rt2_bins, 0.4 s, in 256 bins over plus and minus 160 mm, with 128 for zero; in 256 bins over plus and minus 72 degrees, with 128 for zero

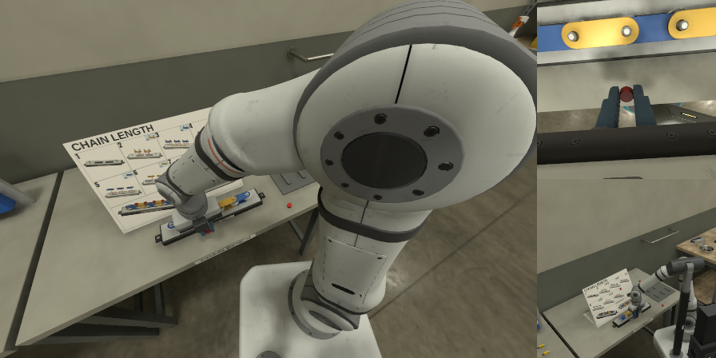R 253 307 915, 1 1 -100, 38 -93 -1, 16. Base. Camera 0 143 1434, 64 -5 -76, -8 -100 0

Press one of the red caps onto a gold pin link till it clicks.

0 143 147 148 128 128 128 234 128 128 128
